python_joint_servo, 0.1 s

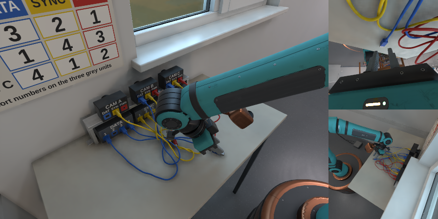R joints -55 9 111 -12 97 164, 388 384 47, -17 -61 -77, 96 -28 0, 27. Camera 131 655 506, 70 -26 -66, -37 -93 -3
arm.servo_j([-0.958, 0.157, 1.945, -0.214, 1.698, 2.857])
arm.gripper.move(0.027)

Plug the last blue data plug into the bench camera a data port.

arm.servo_j([-0.949, 0.170, 1.929, -0.190, 1.713, 2.884])
